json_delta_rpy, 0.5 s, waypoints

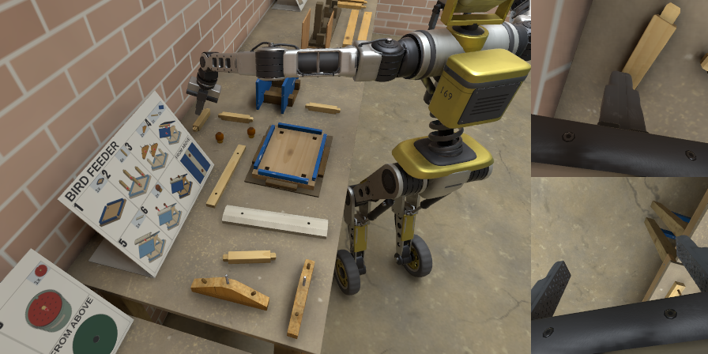R 299 -164 294, 0 0 -100, 0 100 0, 110. L 375 721 58, 10 33 -94, -27 -90 -34, 0. Base. Camera -702 735 794, 67 -17 -72, -24 -97 0

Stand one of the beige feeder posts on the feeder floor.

{"right": {"position": {"x": 0.3, "y": 0.1, "z": -0.1}}, "left": {"position": {"x": 8.7, "y": -1.1, "z": -23.2}, "rotation": {"roll": 0.1, "pitch": 0.4, "yaw": -0.4}}, "base": {"forward": -0.3, "left": -0.1, "turn_left": 0.0}}
